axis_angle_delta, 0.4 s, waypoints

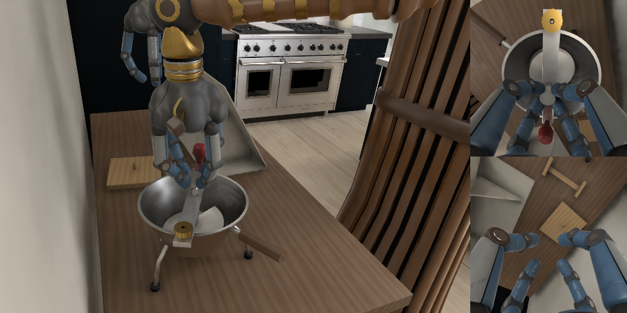R 620 -302 278, 0 0 -100, 95 -32 0, 50, tips 0 -35 179, 34 0 179, 0 35 179, -34 0 179. L 653 41 187, -7 1 -100, 95 30 -7, 20, tips 0 19 178, 21 -1 179, 1 -20 180, -18 0 179. Camera 841 540 508, -42 -78 -47, -89 45 6

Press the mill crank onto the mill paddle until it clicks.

right position: 0.0 0.0 0.0; gripper: 5.0; thumb: 0.0 -0.1 0.0; index: 0.0 0.0 0.0; middle: 0.0 -0.1 0.0; ring: 0.0 0.0 0.0
left position: 0.1 0.0 -0.2; rotation: -0.64 -0.77 0.02 0.3; gripper: 0.4; thumb: 0.3 -1.6 -0.8; index: -3.4 0.4 -2.2; middle: -1.0 3.8 -2.8; ring: 3.0 -1.4 -2.2
